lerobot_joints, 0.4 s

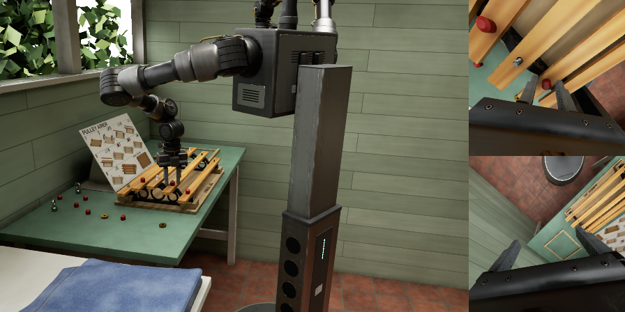R joints -22 146 38 117 -63 45 159, 429 -318 563, 0 0 -100, 0 100 0, 110. L joints 72 38 -114 117 -64 -28 -36, 364 255 96, 1 0 -100, -36 -93 0, 36. Torso joints 937. Base. Camera -768 1102 642, 66 -69 -30, -72 -70 3
{"right_j1.pos": -21.5, "right_j2.pos": 146.4, "right_j3.pos": 37.9, "right_j4.pos": 117.1, "right_j5.pos": -62.5, "right_j6.pos": 44.6, "right_j7.pos": 158.6, "right_grip.pos": 100, "left_j1.pos": 71.7, "left_j2.pos": 38.3, "left_j3.pos": -113.5, "left_j4.pos": 117.0, "left_j5.pos": -63.9, "left_j6.pos": -28.5, "left_j7.pos": -36.3, "left_grip.pos": 33, "t1.pos": 936.7, "forward.pos": 0.0, "left.pos": 0.0, "turn_left.pos": 0.0}

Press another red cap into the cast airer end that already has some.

{"right_j1.pos": -21.4, "right_j2.pos": 146.5, "right_j3.pos": 38.1, "right_j4.pos": 117.1, "right_j5.pos": -62.6, "right_j6.pos": 44.8, "right_j7.pos": 158.7, "right_grip.pos": 100, "left_j1.pos": 76.1, "left_j2.pos": 42.2, "left_j3.pos": -114.3, "left_j4.pos": 121.2, "left_j5.pos": -65.1, "left_j6.pos": -26.1, "left_j7.pos": -35.9, "left_grip.pos": 33, "t1.pos": 935.4, "forward.pos": 0.0, "left.pos": 0.0, "turn_left.pos": 0.0}
